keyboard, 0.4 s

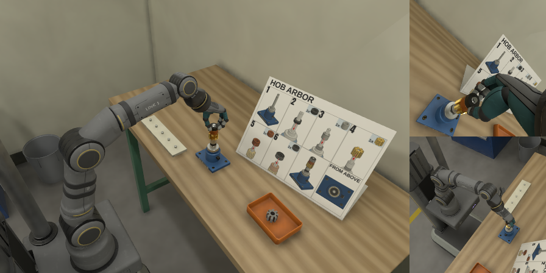R 40 623 781, 1 100 0, 93 -1 37, 19, tips 9 22 104, 21 56 105, 4 53 105. Base. Camera 781, 1 65 76, 100 -1 0

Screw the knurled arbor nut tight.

> a1 w1 e6 x17 thumb 1 9 -8 index -1 -6 -4 middle 0 -4 -2
